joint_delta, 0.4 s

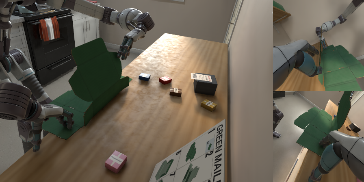R joints 55 63 -35 96 100 -77 -68, 625 -388 873, 1 -1 -100, 8 100 -1, 119, tips 21 -14 152, 30 129 154, 6 130 154. L joints 78 52 -55 96 123 -66 -53, 668 146 1016, -14 -40 -91, -11 92 -39, 62, tips 21 -45 153, 33 -125 155, 6 -130 155. Torso joints 477. Base. Camera 1086 -780 1416, -29 80 -52, 92 38 7

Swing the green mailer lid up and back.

R507496491500481495512500t500500500i500500500m498503500 L460442539359598482380501t500500500i500497499 T499 B500500500
